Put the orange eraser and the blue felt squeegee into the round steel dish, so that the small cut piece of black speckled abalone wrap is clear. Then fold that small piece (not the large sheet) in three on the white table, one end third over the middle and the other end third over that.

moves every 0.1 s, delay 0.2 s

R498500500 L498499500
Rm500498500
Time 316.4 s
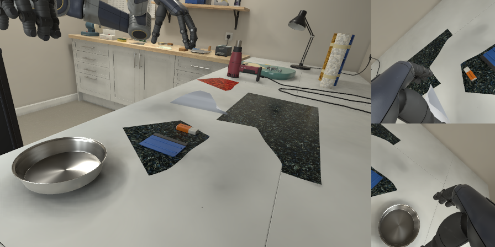C524 R440506343500600500589500454096t515488623i521606624m504606625r487607622l472604602e402495415 L489513426500600500411500546096t515512623i521394624m504394625r487393622l472396602e452506502

Ri498500500m500481499r500489501l500498501
R499499499i496500500m500456485r500458494l502476507
Ri495500500m502445462r502437467l506446496
Rm502460457r503451448l507440468
Ri498500500m502483470l505463455
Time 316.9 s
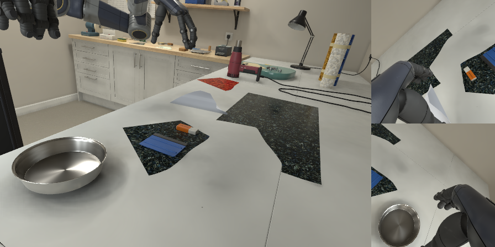C524 R440506343500600500589500454085t515488623i518605624m504571617r487576620l473588608e402495415 L489513426500600500411500546096t515512623i521394624m504394625r487393622l472396602e452506502

Rl501490465
Rm500499494l500500486
Rt500501500i500499500m500500495r500500495l500501494 L499499499
R503505503500495499500t500509501i500491501 L506499497499505499500
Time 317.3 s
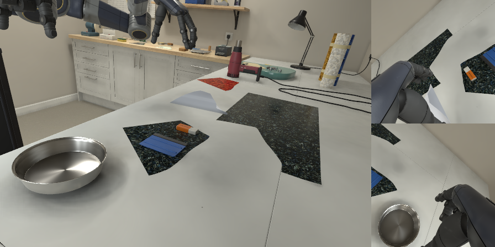C524 R440505343500600500589500454071t515488623i515605624m506543579r490540571l478538564e402495415 L489513426500600500411500546096t515512623i521394624m504394625r487393622l472396602e452506502

R512512508499487499500t500514501i500488501 L516499494497512497500
R518517512499483499500t500514499i500485495 L523499494496515496500
R520518513499482499500t500512493i500486489 L526499493496516496500
R519518512498481499500t500513485i500486483 L525498493496517496500
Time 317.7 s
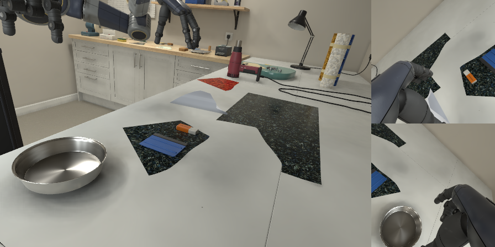C524 R444509345500600499594499465055t515499624i515594625m506543574r490540566l479539560e402497415 L494513425502600497417503556096t515512623i521394624m504394625r487393622l472396602e451508502

R518517511498481499500t500510485i500493490e501505497 L524498492495517496500
R518517512499482499500t500504491i500497494e501502498 L524498492495517495500
R518518513499482499500t500502498i500499500 L525498493495517495500
R518518513499482499500t500508499i501493498m500500498r500501498l500500498 L525498494496517495500
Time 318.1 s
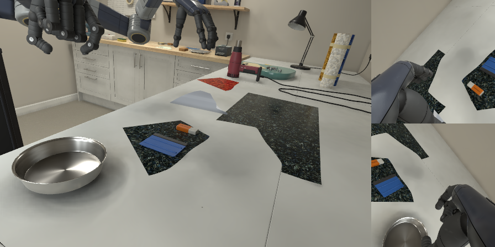C524 R453517350502600497600498493031t516515609i516578609m506543574r490540566l479539560e402499415 L506513421505599489435512575096t515512623i521394624m504394625r487393622l472396602e452510499

R519517512499482499500t500503499i500498499m500501500r500500499l501500500 L525498493496517495500
R519517512499482498500t501509496i501492496m500500498r500500498l500500498 L525499493496517496500
R518518512499481498500t501497499i500503500m500500501r500500501l500500501 L525499493495517496500
R518517512499481499500 L518498494496512496500
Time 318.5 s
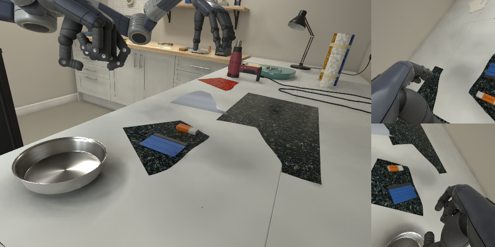C524 R462525356504600496598497521024t516520608i516574607m506544573r490540565l479539559e403502412 L518512417507598480457521588096t515512623i521394624m504394625r487393622l472396602e455508491

R518517512499482499500e505501488
R518517512498482499500 L499499500
R518517513498482498500
R518518512499482498500
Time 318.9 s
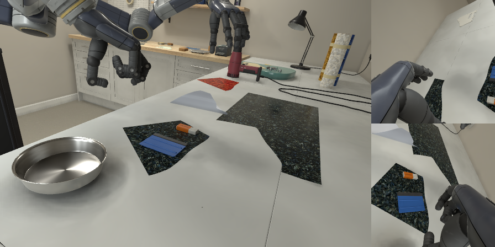C524 R472533361506600495588497548028t517517607i516576607m506543574r490540566l479539560e405503407 L525512415508597475471526592096t515512623i521394624m504394625r487393622l472396602e456505486

R519517512499482499500
R519517512499482499500
R519517512499481499500
R518517512499481499500
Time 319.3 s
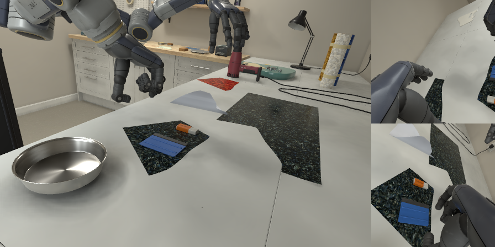C524 R482542367509599495568498573028t517517607i516576607m506543574r490540566l478539560e407505399 L525512415508597475471526592096t515512623i521394624m504394625r487393622l472396602e456505486

R518517512499482498500
R513512509499487498500
hold
R499499501
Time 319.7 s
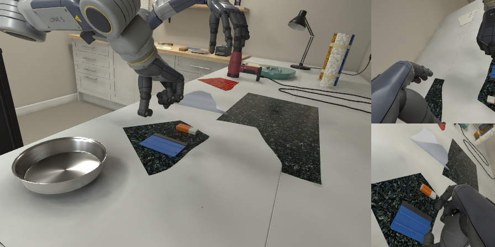C524 R490549372511599496548499588028t517517607i516576607m506543574r490540566l478539560e409503386 L525512415508597475470526592096t515512623i521394624m504394625r487393622l472396602e456505487

hold
hold
hold
hold
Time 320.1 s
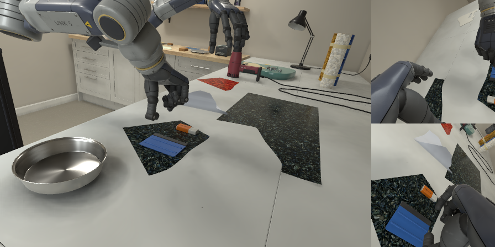C524 R491550372512599496546498589028t517517607i516576607m506543574r490540566l478539560e409503386 L524512415508597475471526592096t515512623i521394624m504394625r487393622l472396602e456505487

R496499498 L497498498
hold
hold
hold
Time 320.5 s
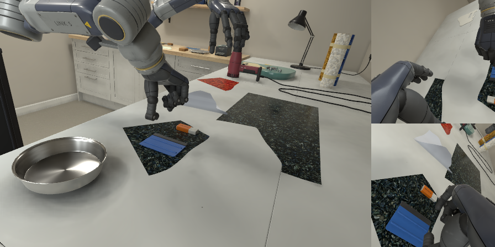C524 R490550372512599496547498588028t517517607i516576607m506543574r490540566l478539560e409504387 L524512415508597475471526592096t515512623i521394624m504394625r487393622l472396602e456505486

R498502500
R498514500
R499526499
R499529499
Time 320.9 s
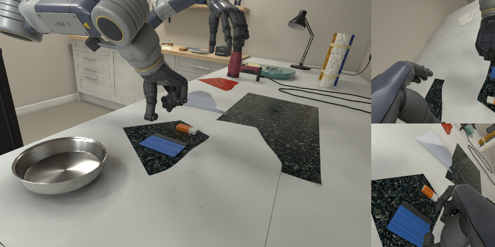C524 R490552372512599496547498588028t517517607i516576607m506543574r490540566l478539560e409505386 L524512415508597475471526592096t515512623i521394624m504394625r487393622l472396602e456505486

R498526499
R498520500e500504493
R498515500
R498511500
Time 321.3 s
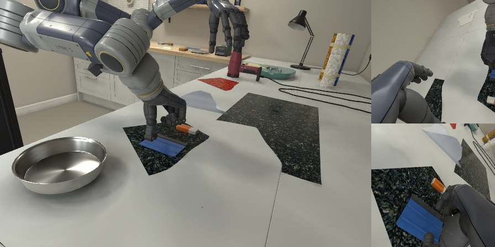C524 R490564372512599496547498588028t517517607i516576607m506543574r490540566l478539560e408509384 L524512415508597475471526592096t515512623i521394624m504394625r487393622l472396602e456505487

R498509500
R498507500
R498507500
hold
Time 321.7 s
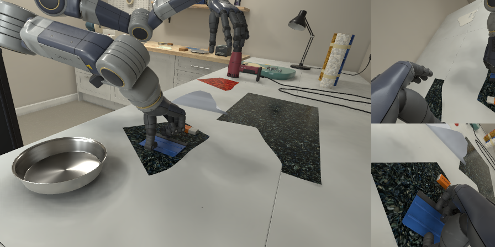C524 R490569372512599496547498588028t517517607i516576607m506543574r490540566l478539560e407511383 L524512415508597475470526592096t515512623i521394624m504394625r487393622l472396602e456505487

hold
Rt499500500i499501501
hold
R497501499t500505500i500497501
Rt501506500i501496501
Ri501495500
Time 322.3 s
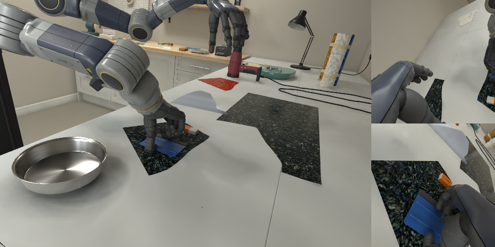C524 R491569372512599496547498588028t516517607i516576607m506543574r490540566l478539560e407511383 L524512415508597475471526592096t515512623i521394624m504394625r487393622l472396602e456505486

Ri501495500
Ri500495501
Rt500501500i500496501
Rt499496500i500496501
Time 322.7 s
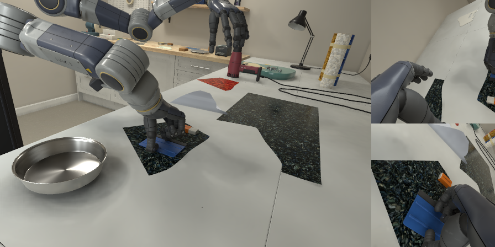C524 R491570372512599496547498588019t517523607i517569607m506543574r490540566l478539560e407511383 L524512415508597475470526592096t515512623i521394624m504394625r487393622l472396602e456505486

Ri501495500
Ri501495500
Rt500499500i500495500
Ri500495500
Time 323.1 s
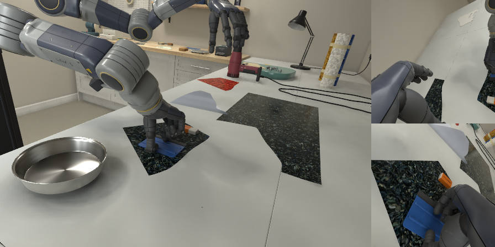C524 R491570372512599496547498588019t516520607i518564608m506543574r490540566l478539560e407511383 L524512415508597475471526592096t515512623i521394624m504394625r487393622l472396602e456505486

Rt501503499i500498499
Rt501507498i501496497m500500497r500500497l501500497
Rt501510498i501493496
Rm500500497r500500497
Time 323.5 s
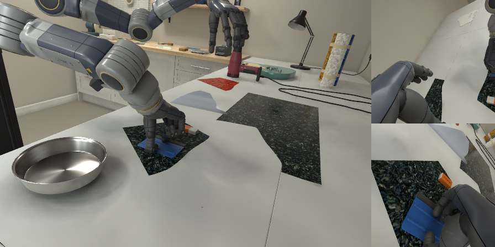C524 R490570372512599496547498588017t516521607i518563607m506543573r490540565l479539559e407511383 L524512415508597475471526592096t515512623i521394624m504394625r487393622l472396602e456505486

R498498501t500506497m500500497r500500497l501500498
R498496501m500500497r500500497l500500498
R498493501m500500497r500500497l500500498
R498491500m500500497r500500497l500500498
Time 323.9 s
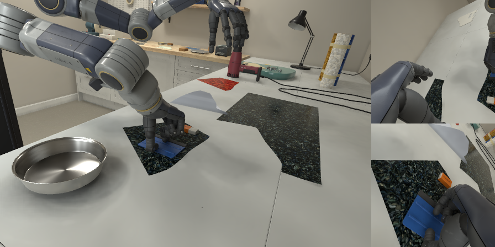C524 R490569372512599496547498588016t517523608i517565609m506544569r490540562l479539556e407511383 L524512415508597475471526592096t515512623i521394624m504394625r487393622l472396602e456505486

R497490500t498503497i502490495m500500497l500501498
R497490499t498500498i502493497m500500497r500501497l500501498
R498489500i501494497l500501498
R498489499i501494497m500501498l500501499
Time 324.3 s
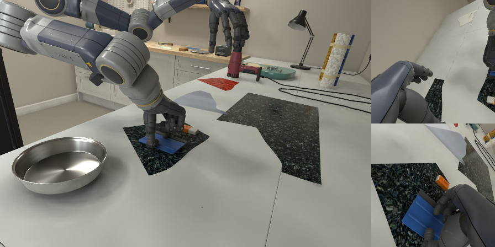C524 R490565372512599496547498589016t517523607i518564609m506544565r491540558l479540553e408510384 L524512415508597475471526592096t515512623i521394624m504394625r487393622l472396602e456505487

R498493499t499501499r499502499l500501499
R498497500
hold
hold
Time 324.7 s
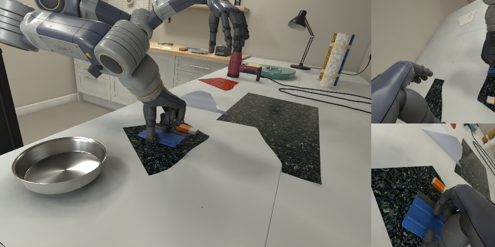C524 R490563372512599496547498588017t516522607i518563608m506544563r490542556l478541551e408509385 L524512415508597475471526592096t515512623i521394624m504394625r487393622l472396602e456505487

hold
R498490500
R497480499
R494472497
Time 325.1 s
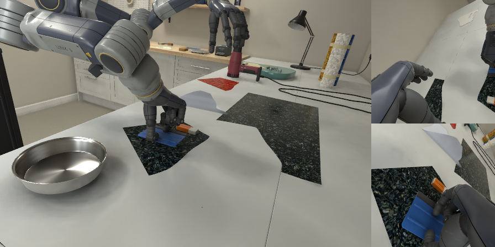C524 R490561372512599496547498588017t516521607i518563608m506545563r490543556l478541551e408508385 L524512415508597475471526592096t515512623i521394624m504394625r487393622l472396602e456505487

R489470493
R479478484
R470489476e499502507
R465497473t499503498i501494497e499505505
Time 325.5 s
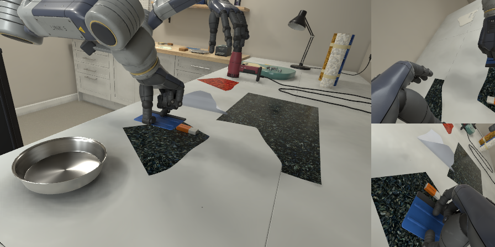C524 R486550369512599496547498588017t516521607i518563608m506545563r490543556l478541551e408506389 L524512415508597475471526592096t515512623i521394624m504394625r487393622l472396602e456505487

R464499472t499504498i501493497e499506501
R464500472t499505498i501492496
R464501472t500506498
R464501471t500506497i502490495
